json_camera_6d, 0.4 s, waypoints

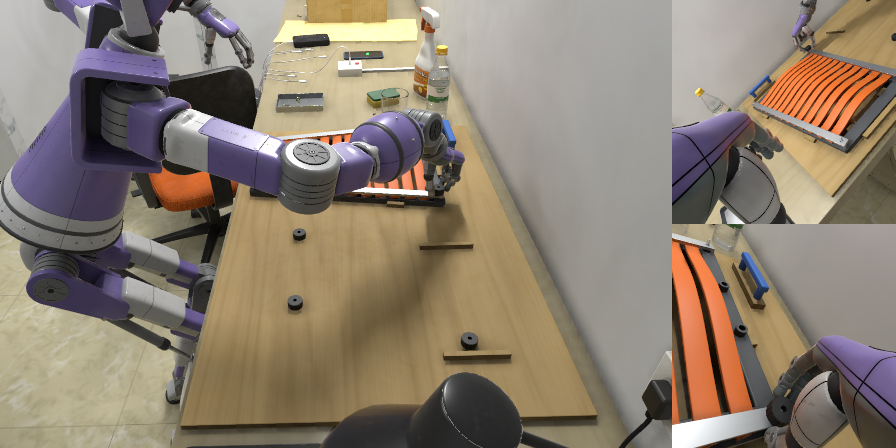R 233 -81 1171, 3 80 60, 74 -42 52, 30, tips 15 24 124, 24 69 125, 7 69 125, -10 42 59. L -297 -442 1408, 3 79 61, -96 -15 24, 96, tips 15 12 123, 21 -106 124, 4 -106 125, -13 -107 122. Base. Camera 1479, -3 -79 -61
{"right": {"position": [0.233, -0.081, 1.171], "rotation": [-0.667, -0.437, 0.603, 0.744, -0.419, 0.520], "gripper": 0.030, "thumb": [0.015, 0.024, 0.124], "index": [0.024, 0.069, 0.125], "middle": [0.007, 0.069, 0.125], "ring": [-0.010, 0.042, 0.059]}, "left": {"position": [-0.297, -0.442, 1.408], "rotation": [-0.280, 0.594, -0.754, -0.960, -0.150, 0.238], "gripper": 0.096, "thumb": [0.015, 0.012, 0.123], "index": [0.021, -0.106, 0.124], "middle": [0.004, -0.106, 0.125], "ring": [-0.013, -0.107, 0.122]}, "base": [0.000, 0.000, 0.000]}

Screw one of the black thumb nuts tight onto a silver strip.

{"right": {"position": [0.251, -0.068, 1.151], "rotation": [-0.857, -0.294, 0.423, 0.515, -0.501, 0.696], "gripper": 0.031, "thumb": [0.015, 0.024, 0.124], "index": [0.024, 0.070, 0.125], "middle": [0.007, 0.070, 0.125], "ring": [-0.010, 0.040, 0.065]}, "left": {"position": [-0.297, -0.442, 1.408], "rotation": [-0.280, 0.594, -0.754, -0.960, -0.151, 0.237], "gripper": 0.096, "thumb": [0.015, 0.012, 0.123], "index": [0.021, -0.106, 0.124], "middle": [0.004, -0.106, 0.125], "ring": [-0.013, -0.107, 0.122]}, "base": [0.000, 0.000, 0.000]}
